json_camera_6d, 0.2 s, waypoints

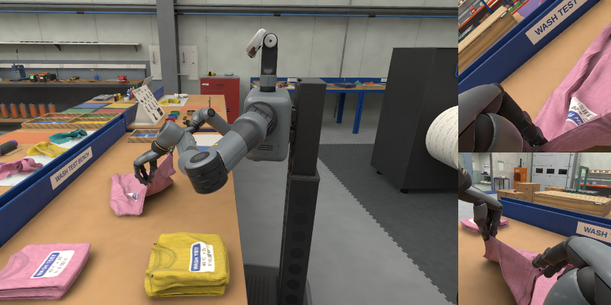R -215 -3 1306, 8 96 -27, -91 -4 -41, 96, tips 17 -13 122, 29 105 124, 6 104 124, -18 106 121. L -315 104 1089, -1 94 35, 100 0 3, 0, tips 16 -38 124, 24 -52 125, 6 -52 126, -13 -47 121. Base. Camera 606, 1 -94 -35
{"right": {"position": [-0.215, -0.003, 1.306], "rotation": [0.408, -0.275, -0.871, -0.909, -0.038, -0.414], "gripper": 0.096, "thumb": [0.017, -0.013, 0.122], "index": [0.029, 0.105, 0.124], "middle": [0.006, 0.104, 0.124], "ring": [-0.018, 0.106, 0.121]}, "left": {"position": [-0.315, 0.104, 1.089], "rotation": [-0.026, -0.349, 0.937, 1.000, -0.002, 0.027], "gripper": 0.000, "thumb": [0.016, -0.038, 0.124], "index": [0.024, -0.052, 0.125], "middle": [0.006, -0.052, 0.126], "ring": [-0.013, -0.047, 0.121]}, "base": [0.000, 0.000, 0.000]}

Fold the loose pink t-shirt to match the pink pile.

{"right": {"position": [-0.217, 0.004, 1.303], "rotation": [0.402, -0.273, -0.874, -0.913, -0.043, -0.406], "gripper": 0.096, "thumb": [0.017, -0.013, 0.122], "index": [0.029, 0.106, 0.123], "middle": [0.006, 0.103, 0.125], "ring": [-0.018, 0.106, 0.121]}, "left": {"position": [-0.315, 0.105, 1.088], "rotation": [-0.027, -0.347, 0.937, 1.000, -0.003, 0.028], "gripper": 0.000, "thumb": [0.022, -0.076, 0.106], "index": [0.022, -0.028, 0.114], "middle": [0.006, -0.040, 0.119], "ring": [-0.013, -0.047, 0.121]}, "base": [0.000, 0.000, 0.000]}
